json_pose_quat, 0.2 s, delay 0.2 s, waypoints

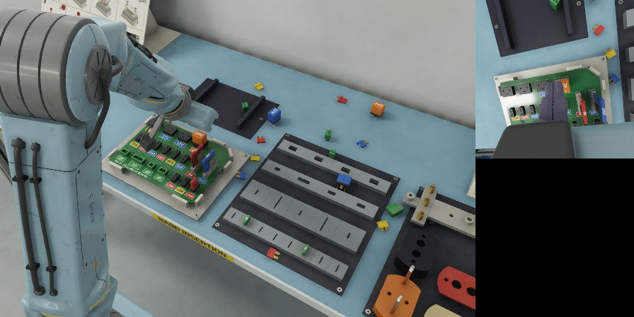R 510 131 89, 49 0 -87, 0 -100 0, 0. Camera 12 -327 703, 55 39 -74, 53 -84 -5
{"arm": {"position": [0.510, 0.131, 0.089], "rotation": [0.001, 0.967, 0.002, 0.256], "gripper": 0.000}}

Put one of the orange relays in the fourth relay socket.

{"arm": {"position": [0.510, 0.124, 0.089], "rotation": [0.003, 0.996, -0.003, 0.094]}}
